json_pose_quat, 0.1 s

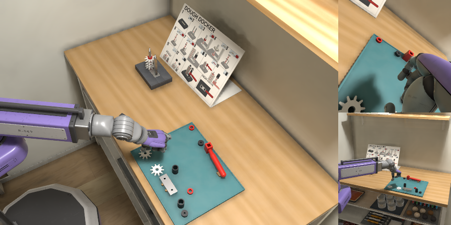R 494 -411 86, 1 0 -100, 90 -43 0, 24, tips 16 18 106, 16 78 105, 6 36 87, -9 31 78, -18 32 70. Base. Camera 29 -940 1172, 45 44 -78, 70 -71 0
{"arm": {"position": [0.494, -0.411, 0.086], "rotation": [0.001, 0.847, 0.532, 0.002], "gripper": 0.024, "thumb": [0.016, 0.018, 0.106], "index": [0.016, 0.078, 0.105], "middle": [0.006, 0.036, 0.087], "ring": [-0.009, 0.031, 0.078], "little": [-0.018, 0.032, 0.070]}, "base": [0.000, 0.000, 0.000]}

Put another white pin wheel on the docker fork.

{"arm": {"position": [0.472, -0.436, 0.074], "rotation": [0.002, 0.852, 0.524, -0.002], "index": [0.016, 0.079, 0.105]}}
